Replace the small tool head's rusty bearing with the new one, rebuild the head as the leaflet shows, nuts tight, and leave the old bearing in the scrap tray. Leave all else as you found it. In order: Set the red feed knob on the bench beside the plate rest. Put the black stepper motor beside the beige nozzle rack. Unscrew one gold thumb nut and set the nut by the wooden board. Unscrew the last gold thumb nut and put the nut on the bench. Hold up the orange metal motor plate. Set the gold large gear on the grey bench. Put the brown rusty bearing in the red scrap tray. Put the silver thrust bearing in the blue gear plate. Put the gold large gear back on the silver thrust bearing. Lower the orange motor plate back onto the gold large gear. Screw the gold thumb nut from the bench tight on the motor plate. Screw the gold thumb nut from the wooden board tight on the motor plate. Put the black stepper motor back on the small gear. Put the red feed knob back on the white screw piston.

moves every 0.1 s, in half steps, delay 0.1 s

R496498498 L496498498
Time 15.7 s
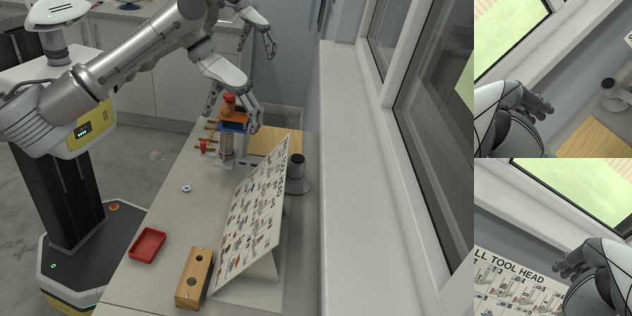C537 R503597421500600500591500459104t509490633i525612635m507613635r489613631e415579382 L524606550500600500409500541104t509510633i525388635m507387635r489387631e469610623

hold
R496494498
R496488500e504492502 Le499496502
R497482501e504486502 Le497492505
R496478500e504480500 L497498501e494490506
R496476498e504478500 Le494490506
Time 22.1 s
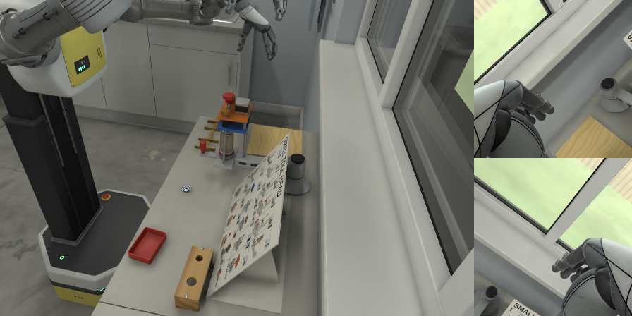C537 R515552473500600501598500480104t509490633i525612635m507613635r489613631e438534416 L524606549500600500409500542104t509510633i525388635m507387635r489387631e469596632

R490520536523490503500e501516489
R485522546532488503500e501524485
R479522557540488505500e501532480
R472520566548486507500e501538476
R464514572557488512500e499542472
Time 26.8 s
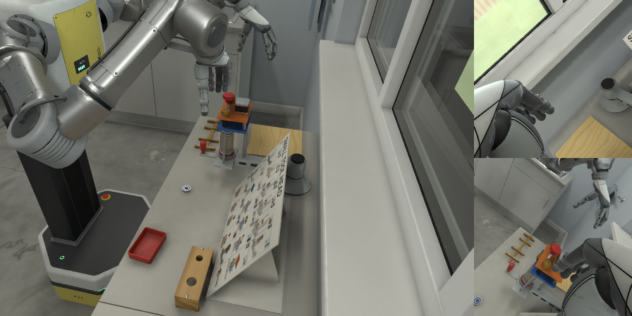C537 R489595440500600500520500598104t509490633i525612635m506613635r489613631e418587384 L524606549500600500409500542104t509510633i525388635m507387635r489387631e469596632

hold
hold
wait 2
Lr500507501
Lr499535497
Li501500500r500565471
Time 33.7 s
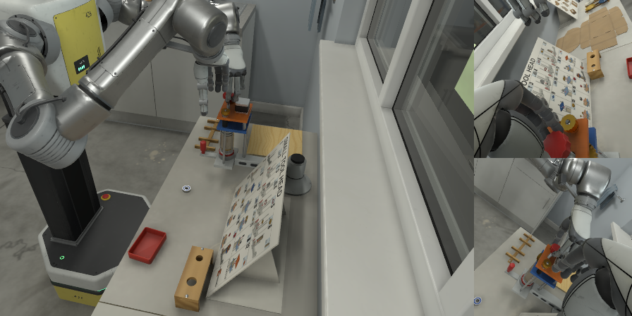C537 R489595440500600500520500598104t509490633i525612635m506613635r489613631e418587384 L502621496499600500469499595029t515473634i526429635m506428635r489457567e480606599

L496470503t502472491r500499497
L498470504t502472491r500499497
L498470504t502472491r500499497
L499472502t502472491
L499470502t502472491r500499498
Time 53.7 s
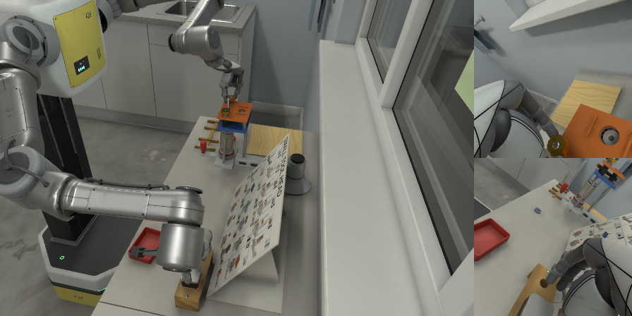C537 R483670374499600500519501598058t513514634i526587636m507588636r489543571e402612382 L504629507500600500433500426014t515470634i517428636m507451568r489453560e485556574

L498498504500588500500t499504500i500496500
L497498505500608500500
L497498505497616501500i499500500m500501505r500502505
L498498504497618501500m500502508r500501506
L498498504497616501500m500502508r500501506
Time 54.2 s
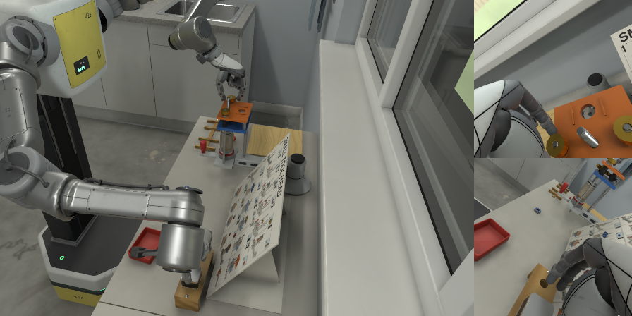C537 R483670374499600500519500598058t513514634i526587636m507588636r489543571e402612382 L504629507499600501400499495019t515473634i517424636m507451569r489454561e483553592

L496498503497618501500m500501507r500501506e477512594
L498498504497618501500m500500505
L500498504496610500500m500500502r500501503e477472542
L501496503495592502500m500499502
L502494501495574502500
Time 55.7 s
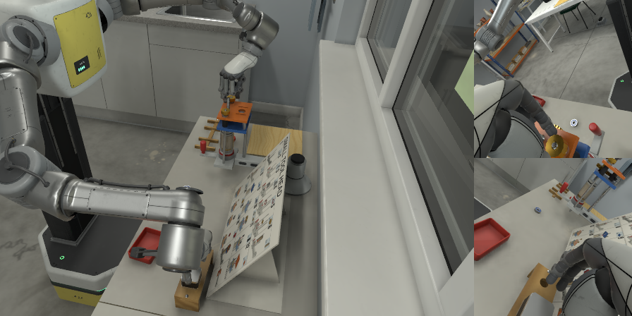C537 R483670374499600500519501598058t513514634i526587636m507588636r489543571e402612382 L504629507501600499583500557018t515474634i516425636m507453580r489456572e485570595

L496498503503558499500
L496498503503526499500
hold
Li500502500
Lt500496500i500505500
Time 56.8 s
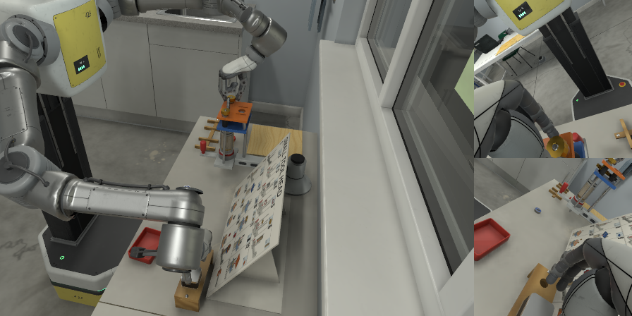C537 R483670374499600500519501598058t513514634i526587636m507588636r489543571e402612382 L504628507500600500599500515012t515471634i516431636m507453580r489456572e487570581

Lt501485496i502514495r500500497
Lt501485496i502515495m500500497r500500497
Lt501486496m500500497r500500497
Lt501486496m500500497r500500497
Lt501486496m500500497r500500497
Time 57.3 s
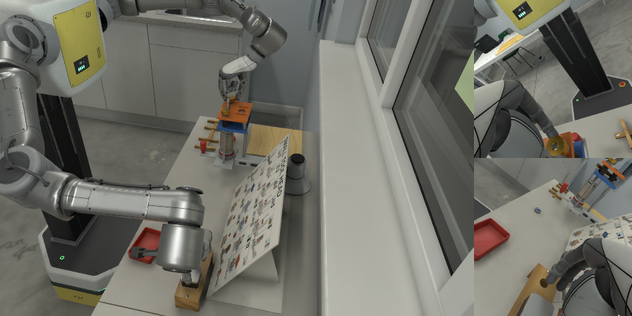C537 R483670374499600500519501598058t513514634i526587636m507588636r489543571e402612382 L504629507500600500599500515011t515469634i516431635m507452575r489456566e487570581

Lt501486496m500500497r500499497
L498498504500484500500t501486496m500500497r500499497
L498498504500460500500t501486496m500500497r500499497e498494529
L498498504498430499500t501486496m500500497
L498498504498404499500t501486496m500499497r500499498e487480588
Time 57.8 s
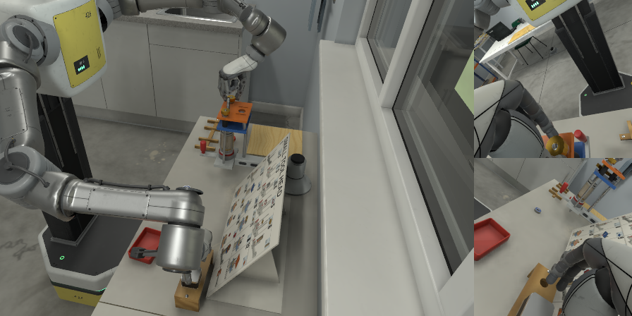C537 R483670374499600500519500598058t513514634i526587636m507588636r489543571e402612382 L504629507500600500594500533011t515469634i516431635m507452570r489455562e486570585

L499498506498388499500t501486496
L499498506498382499500t501486496r500498499
L500498504498392499500t501487497e471444575
L498498504496404498500t501487497
L498498504496414498500t501487497e473414522
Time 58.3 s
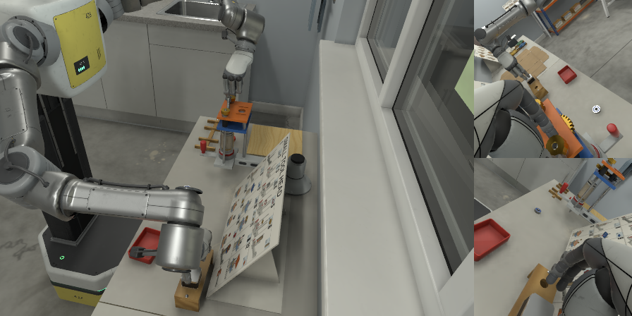C537 R482670374499600500519500598058t513514634i526587636m507588636r489543571e402612382 L504628507500600502527498596011t515468634i516431635m507451568r489453560e481560607

L498498504496422498500t501487496
L497498505496430500500t501487496e480436494
L495498504497434501500t501487496
L495500504498430499500t501487496
L495500504499412497500t501487497
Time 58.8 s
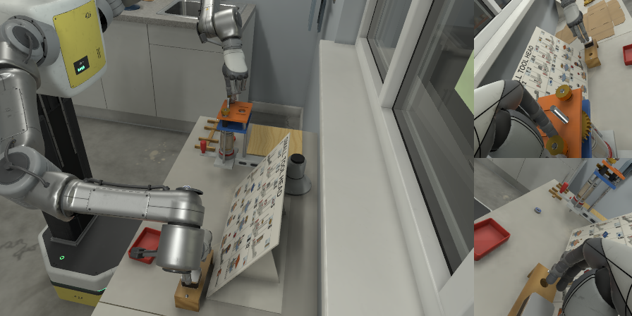C537 R483670374499600500519500598058t513514634i526587636m507588636r489543571e403612382 L504628507499600501463498593011t516468634i516431635m507451568r489453560e476543610

L495498504499394497500t501487497e522542475
L496498503498386499500t500488497
L497498501499384497500t500489497e525504414
L497498501501382498500t500488497
L496498503503382499500t500488497e518490381
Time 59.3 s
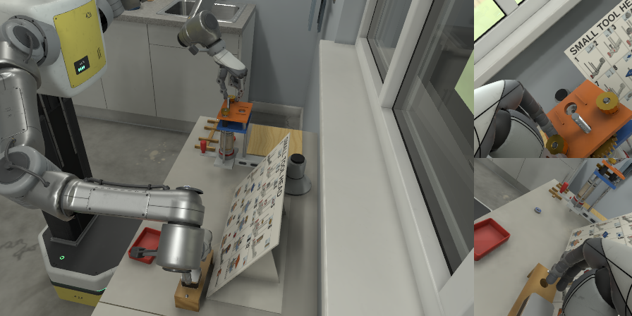C537 R483670374499600500519501598058t513514634i526587636m507588636r489543571e402612382 L504628507499600499403499523011t516468634i516430635m507451568r489453560e480551602

L496498503503384499500t500488496i503517495
L496498503504388497500t500487496e506498386
L496498503504400497500t500487496
L495496502503422499500t500491498i501510498e496492423
L496498503502456501500t500497500i500502500
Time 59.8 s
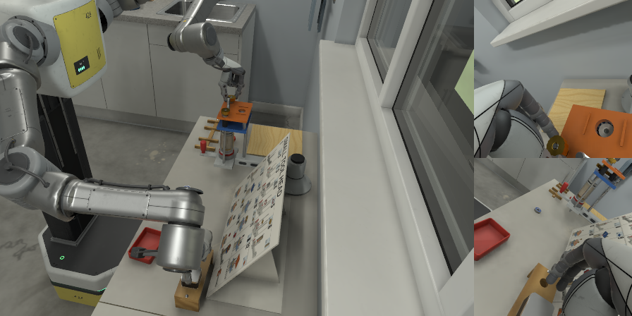C537 R483670374499600500519501598058t513514634i526587636m507588636r489543571e402612382 L504628507500600499425499433011t515469634i517431635m507451568r489453560e483550577

Lt500499500i500499500
Lt500501500
L496498503503508499500i500499499
L496498503503530499500t500501500
L498498504500556500500t500503500i500496500
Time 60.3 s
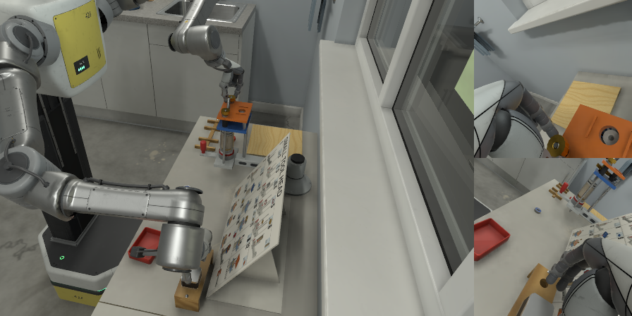C537 R483670374499600500519501598058t513514634i526587636m507588636r489543571e402612382 L504628507500600501431500428014t515470634i517428635m507451568r489453560e482548572

L498498504497584501500e500496568
L498498504497604501500
L498498504498614499500m500501505r500502505e494506605
L498500504498618499500i499500500m500501506
L496500503497618501500t500501500m499500506r500501506e483516609
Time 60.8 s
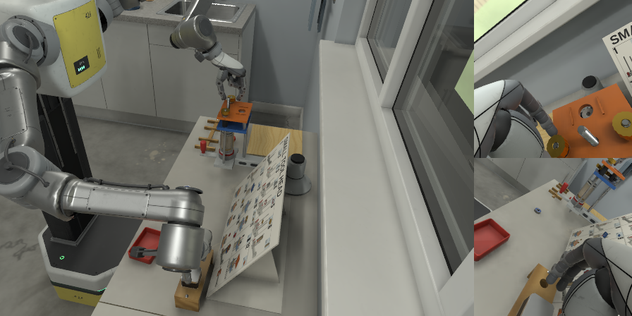C537 R483670374499600500519500598058t513514634i526587636m507588636r489543571e402612382 L504628507500600501400500503018t515473634i517425636m507452571r489454563e482547590

L495498504497618501500m499500506r500501506
L497498505497616501500m500500502r500501505
L500498504496610503500m500500502r500501504e478474541
L499496502496588503500m500500502r500501502e481448501
L500494500495566502500e485434474
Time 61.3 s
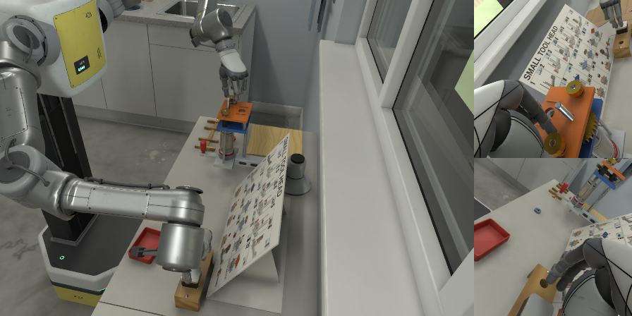C537 R483670374499600500519501598058t513514634i526587636m507588636r489543571e402612382 L504629507500600502450498587019t515474634i516425636m507453576r489456571e477547610

L501496503497554501500m500500502e488444462
L504494502498552499500m500500502e502488479
L500498500500558500500m500500502e521560507
L496498503500568500500e534614521
L497500505501574503500e535628512
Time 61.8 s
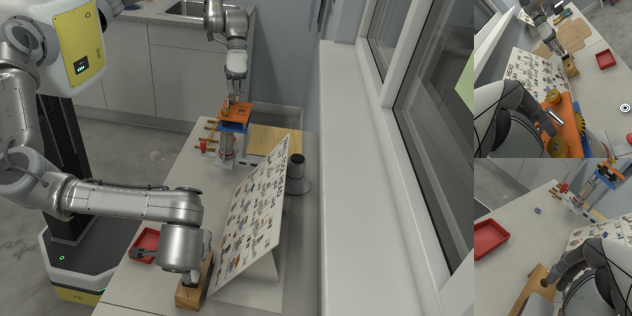C537 R482670374499600500519501598058t513514634i526587636m507588636r489543571e402612382 L504628507501600501500499600019t515474634i516425636m507453579r489457571e476541607

L497498505501586503500
L496498503501602503500
L496498500502614501500e533562404
L496500500502618501500
L497498501502608501500e521530384
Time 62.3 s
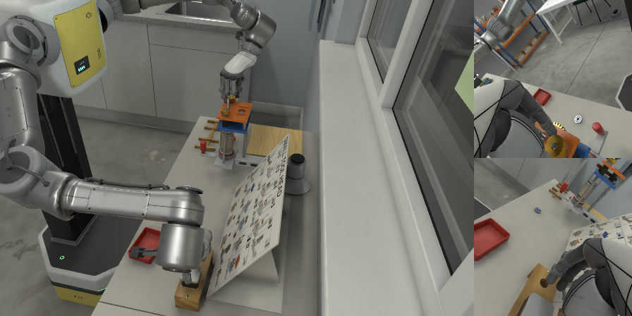C537 R483670374499600500519501598058t513514634i526587636m507588636r489543571e402612382 L504628507501600499576500565019t515474634i516425636m507453580r489457571e484565600

L498500504504590502500e510508396
L498498504504558500500
L498498504504526500500
hold
Lt500499500i500502500
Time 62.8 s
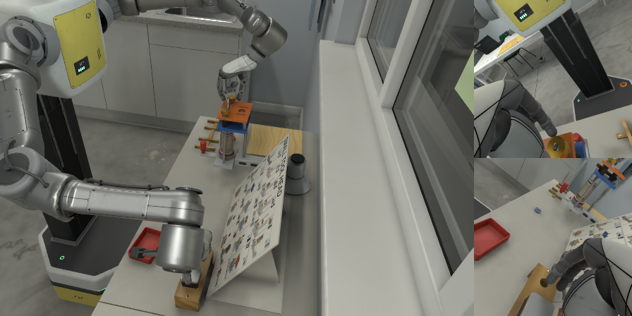C537 R483670374499600500519501598058t513514634i526587636m507588636r489543571e402612382 L504628507499600499599501515019t515474634i516425636m507453580r489457571e486568581

Lt501496500i500505500
Lt501495500i500506500
Lt501495500i500506500
Lt501496500i501506500
Lt500497499i501505498
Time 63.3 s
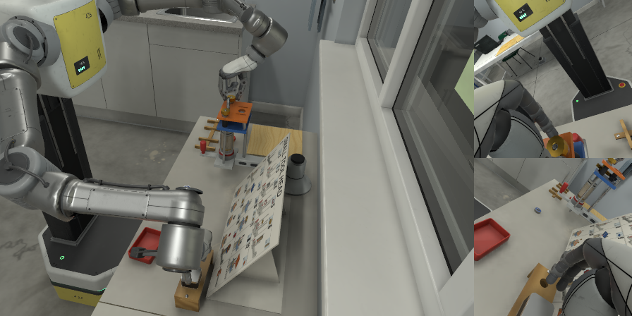C537 R483670374499600500519501598058t513514634i526587636m507588636r489543571e402612382 L504628507500600500599500515012t515470635i516430636m507453580r489457571e486568581

Lt501491498i502510497m500500498r500500498
L498500504t501486496i502515495m500500496r500500497
Lt501486496r500500497
L498498504498484499500t501486496i502515496m500500497r500500497
L498498504498460499500t501486496m500500497r500500497e499494531
L497498505500430500500t501486496m500500497r500500497
L497498505501402498500t501486496m500500497r500500497e488476586
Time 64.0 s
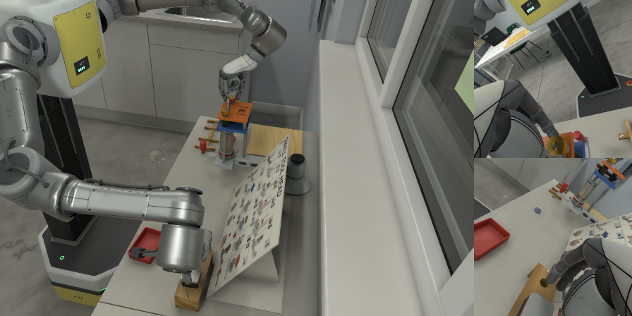C537 R483670374499600500519500598058t513514634i526587636m507588636r489543571e402612382 L504628507500600500596500527010t515469634i517431636m507453575r489457567e486568584

L500498504498388499500t501486496m500500497r500499497
L499498506496384498500t501486496i502515495m500500497r500499497e473452594
L499498506498392499500t501487496m500500497
L498498504498404499500t501487496m500500497r500499498e470426543
L499500502496414498500t501487496m500499498e470410514
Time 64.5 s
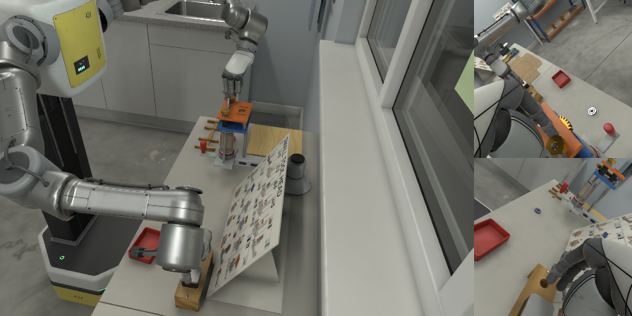C537 R482670374499600500519500598058t513514634i526587636m507588636r489543571e402612382 L504628507500600502535498594010t516468634i517431636m507452570r489456562e481556606

L498498504496426498500t501486497r500499499e469400490
L497498505496440498500t501486497m500499499r500498499e473412474
L497498505498446499500t501486497
L494498506498448499500t502486496
L494502506500436500500t502486496
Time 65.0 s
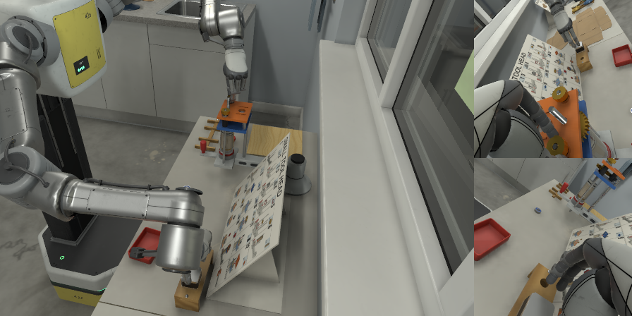C537 R483670374499600500519500598058t513514634i526587636m507588636r489543571e403612382 L504628507500600501473499596011t515469634i517431635m507451568r489453560e474536606

L495500504498412499500e520556509
L496498503499394497500t501488497
L497498501499386497500t501489497e526518439
L497498501501382498500t501488497
L497498501501382498500t501488497e519490388
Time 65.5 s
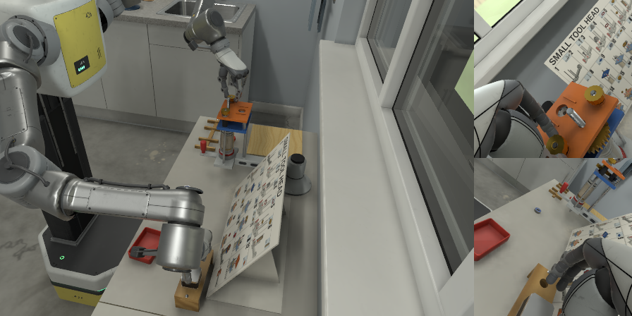C537 R483670374499600500519501598058t513514634i526587636m507588636r489543571e402612382 L504628507499600500413499549011t516468634i517430636m507451567r489453560e478545604

L496498503501382498500t501488497
L496498503503382499500t501487496e507492379
L496498503504390500500t501487496
L496498503505406498500t501487496
L496498503504430500500t501493498i501509498
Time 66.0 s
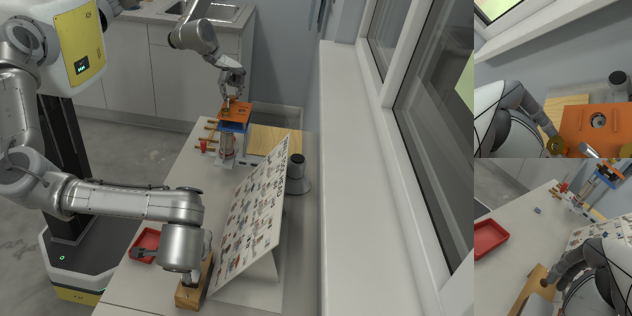C537 R483670374499600500519501598058t513514634i526587636m507588636r489543571e402612382 L505628507499600498414498450011t515468634i517431635m507451567r489453560e481543578

L496498503503462499500t500499500i500501500
L495498504t500500501i500499500
Lt500501500i500499500
Li500499500
L497498501500502500500i500499500
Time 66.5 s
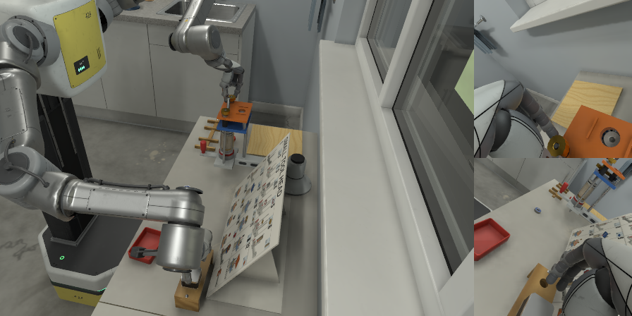C537 R483670374499600500519501598058t513514634i526587636m507588636r489543571e402612382 L504628507500600500434500425014t515471635i517429636m507451567r489453560e481544570

Lt499503500i500496500
hold
Lm500501502r500501502
L498498504500510500500m500501506r500502505
L498500504500532500500m500501506r500501505e500496518
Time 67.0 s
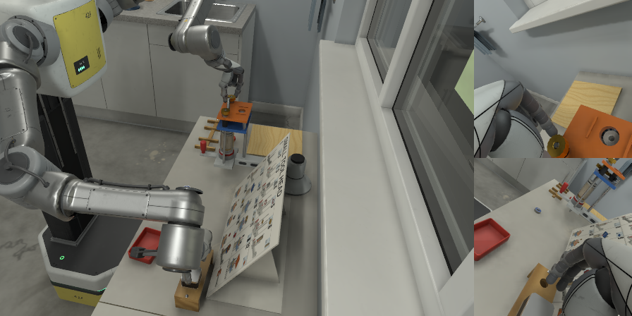C537 R483670374499600500519501598058t513514634i526587636m507588636r489543571e402612382 L504628507500600500434500425019t515473634i517425636m507452568r489453560e481544570

L498500504500560500500m500500507r500501506
L498498504500590500500m499500506r500501505
L498498504497608501500m499500502r500502505e500504598
L497498505497616501500m500500502
L497498505497618501500m500500502r500501502e490516612
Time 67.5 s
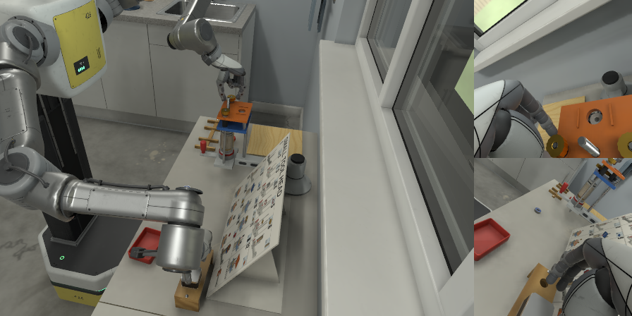C537 R483670374499600500519500598058t513514634i526587636m507588636r489543571e402612382 L504628507499600501403500476019t515474634i517425636m507453577r489456569e481544584

L498498504497618501500
L496498503497618501500m500500502e480512593
L498500504497616501500
L500498504497604501500e479472534
L501496503495576502500e483454498
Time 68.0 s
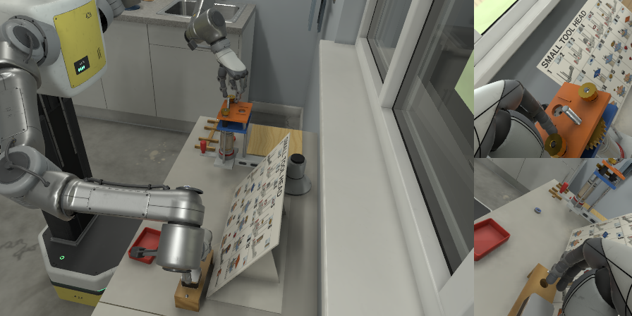C537 R483670374499600500519501598058t513514634i526587636m507588636r489543571e402612382 L504629507500600503431498572018t515474634i517425636m507453580r489457571e477545608

L499494502495552502500e485442474
L499496502497542501500
L501496503500538500500e488444450
L501496503500538500500e503492477
L500498500500548500500
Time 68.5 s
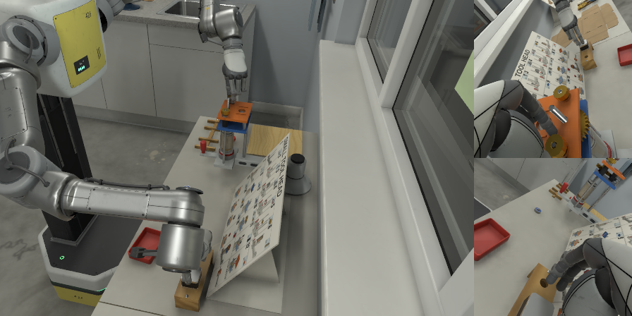C537 R483670374499600500519501598058t513514634i526587636m507588636r489543571e402612382 L504628507500600501476499597018t515474634i517425636m507453580r489457571e473531602

L496500503500562500500
L497500505500572500500
L495498504501584503500
L495498502501600503500i499500500
L496498500502612501500e536582419
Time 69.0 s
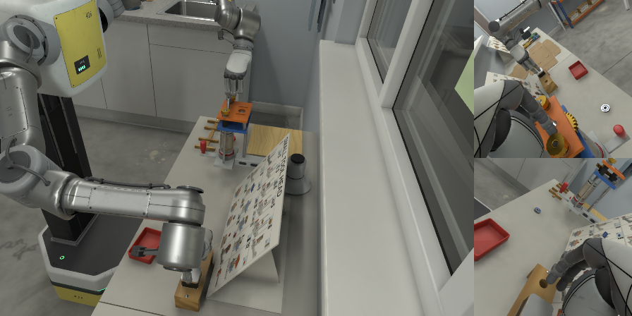C537 R483670374499600499519501598058t513514634i526587636m507588636r489543571e402612382 L505628507501600500532500595018t515474634i517425636m507453580r489457571e480552606

L497500501502616501500
L496500503504610502500e522540387
L497500505504594502500
L498498504504566500500
L499498506504532500500
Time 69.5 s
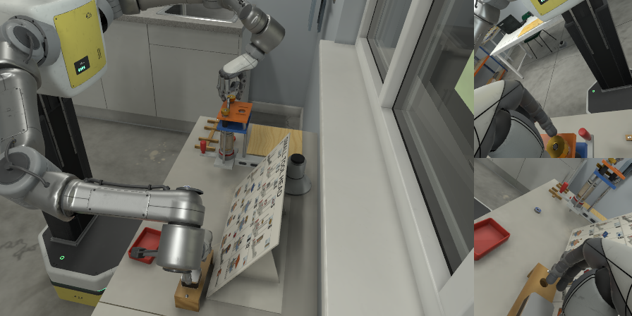C537 R483670374499600500519501598058t513514634i526587636m507588636r489543571e402612382 L504628507500600498596500529018t515474634i516425636m507453580r489457571e486566585

hold
hold
L498500504t500496500i500505500
Lt501494500i500506500
Li501507500
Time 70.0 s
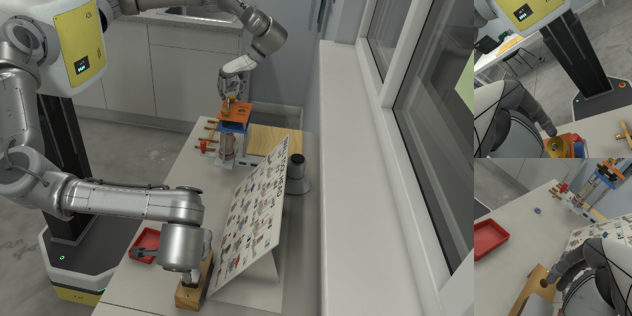C537 R483670374499600500519501598058t513514634i526587636m507588636r489543571e402612382 L504628507500600500599500515017t515473634i516426636m507453580r489457571e486567581

Lt500500499i501507500
Lt500497499i500504499
Lt501491498i501509497m500500498r500500498
Lt502485496i502513495m500500496r500500497
Lt501484496i502514495r500500497
L498498504498488499500t501485496m500500497r500500497e501496503
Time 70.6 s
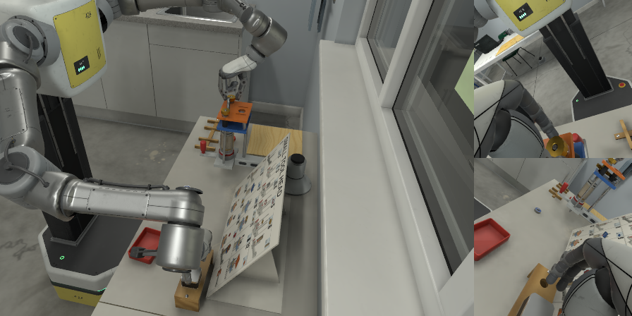C537 R483670374499600500519501598058t513514634i526587636m507588636r489543571e402612382 L504628507500600500599500515011t515470634i516431635m507453578r489457569e486567581

L498498504498466499500t501486497m500500497r500500497
L498498504500436500500t501486496i502514496m500500497r500500497
L498498504500408500500t501486496m500500497r500500497e489480580
L498498504498390499500t501486496m500500497r500499497
L498498504498384499500t501486497m500500497r500499497e473450594
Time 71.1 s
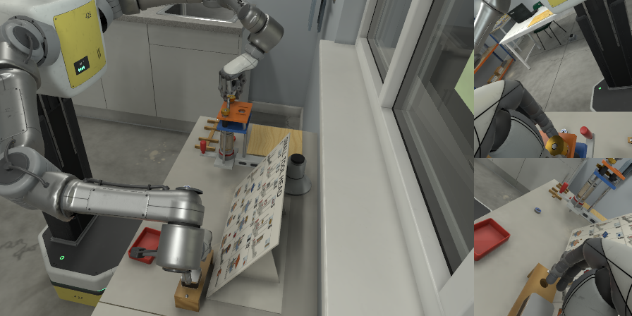C537 R483670374499600500519500598058t513514634i526587636m507588636r489543571e402612382 L504628507500600501584499554010t515469634i516431635m507453573r489457565e485564592

L498498504498388499500t501487497m500500497
L498498504496402498500t501487497m500500497r500499498e467420546
L500498504496412498500t501487496m500499498
L500498504496424498500t501487496m500499498r500498499
L498498504496438498500t501487496
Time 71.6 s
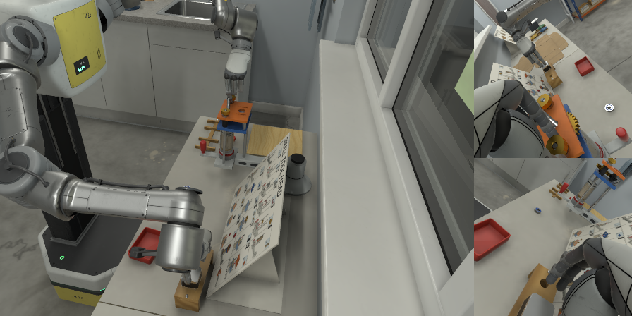C537 R482670374499600500519500598058t513514634i526587636m507588636r489543571e402612382 L504628507500600502508498600010t515468634i516431635m507452569r489455561e477545607

L497498505498448499500t501487496e484454487
L495498504498452499500t501487496
L495500504498448499500t501487496i503516495
L495500504498426499500t501487496
L495498504498402499500t500488497e522552496
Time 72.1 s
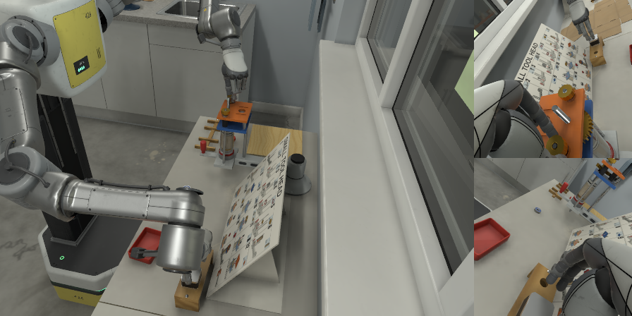C537 R483670374499600500519500598058t513514634i526587636m507588636r489543571e403612382 L504628507500600501459499591011t516468634i516430636m507451567r489454561e474538607

L496498503498388499500t501488497i502516495
L497498501499384497500t500488497e523506422
L497498501501382498500t501488497
L496498503501384498500t501487497e516488384
L496498503503382499500t501487496
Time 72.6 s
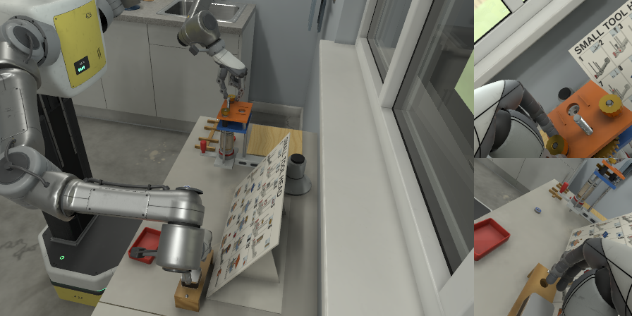C537 R483670374499600500519501598058t513514634i526587636m507588636r489543571e402612382 L505628507499600499402499519011t516468634i517431635m507451567r489454561e480544597

L496498503503384499500t501487496e505494380
L495498502504396500500t501486496
L495496502504414500500t501489498i501512497
L496496503503446499500t500496499i500505499
Lt500499500i500499500
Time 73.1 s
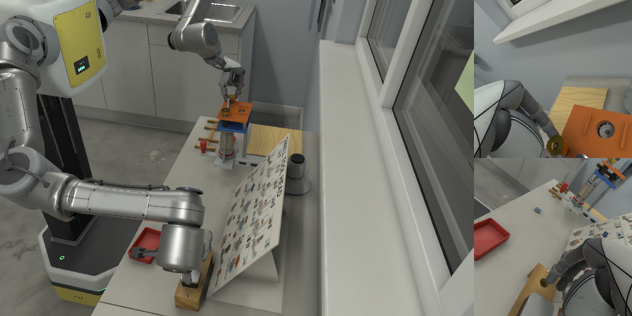C537 R483670374499600500519501598058t513514634i526587636m507588636r489543571e402612382 L504628507499600499427499431011t515469634i517431635m507451567r489454561e481543572

L495498504t500501500
L495498504502504501500i500499500
L496498503500522500500t500501500
L499498502500546500500t499503500i500498500
L498500504500576500500i501497500e500496555
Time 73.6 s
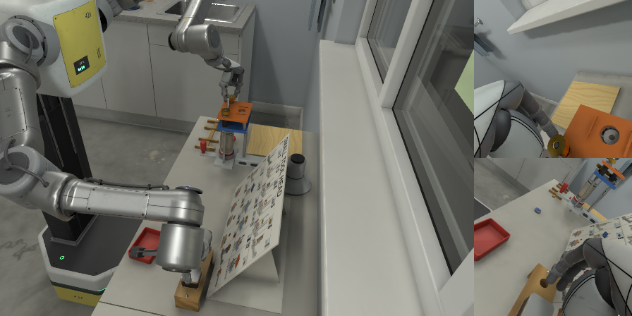C537 R483670374499600500519501598058t513514634i526587636m507588636r489543571e402612382 L504628507499600500430500429014t515470634i517428636m507451567r489454561e481543571

L498500504500600500500
L498498504498612499500i500498500m500501502r500501502e497506603
L498498504497616501500m500501506r500502505
L495498504497618501500m500501509r500501506e488518616
L496498503497618501500t500501500i499500500m500501508r500501506
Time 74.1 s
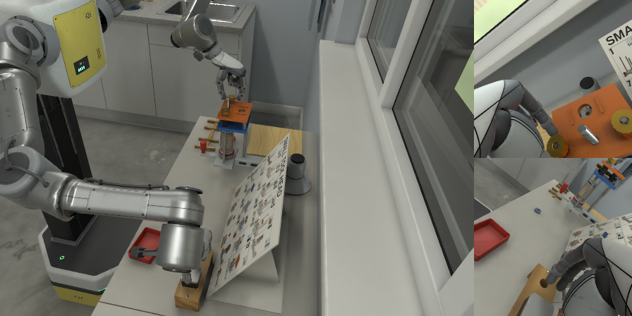C537 R483670374499600500519500598058t513514634i526587636m507588636r489543571e402612382 L504628507500600502400500507018t515473634i517425636m507452570r489455563e480543592

L498498504497618501500m499500506r500501505e479504582
L498500504496614503500m499500502r500501504
L500498504495590502500m500500502
L501494503495560502500m500500502e484450483
L499496502497542501500
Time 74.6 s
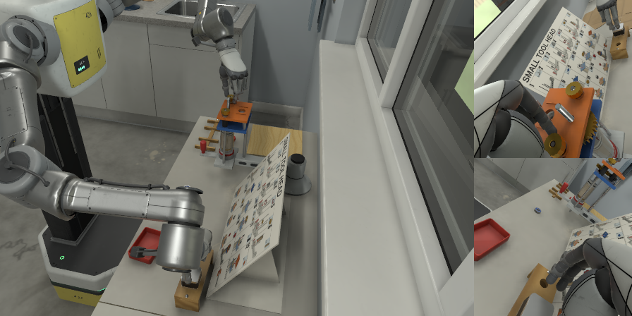C537 R483670374499600500519501598058t513514634i526587636m507588636r489543571e402612382 L504628507500600502451499587018t515474634i516425636m507453578r490456571e475542609

L499496502499538502500
L503498504500538500500e490452451
L502496501498538499500
L497500501500550500500
L495500504502564501500
